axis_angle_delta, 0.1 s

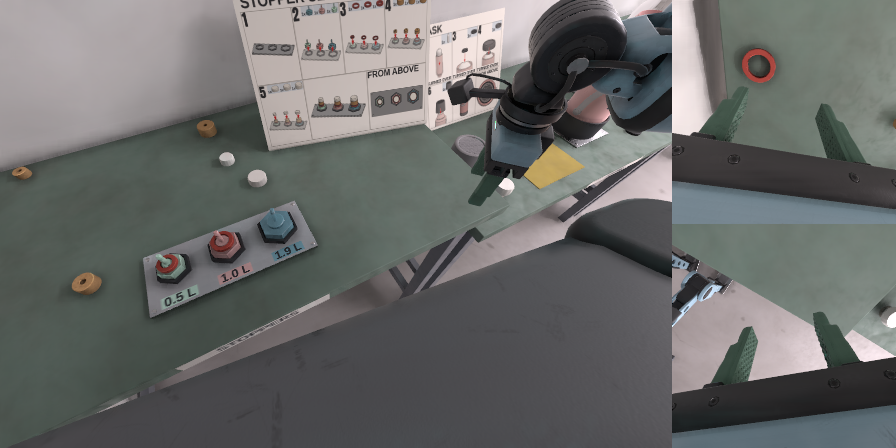R 376 -349 119, 0 0 -100, 78 -63 0, 60. L 513 561 103, -1 -1 -100, 1 -100 1, 72. Base. Camera 176 -24 456, 51 -18 -84, -34 -94 0

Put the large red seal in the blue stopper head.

right position: 0.0 0.0 0.0
left position: 0.3 3.2 -2.8; rotation: 0.62 -0.37 0.69 0.5
base: 0.0 0.0 0.0
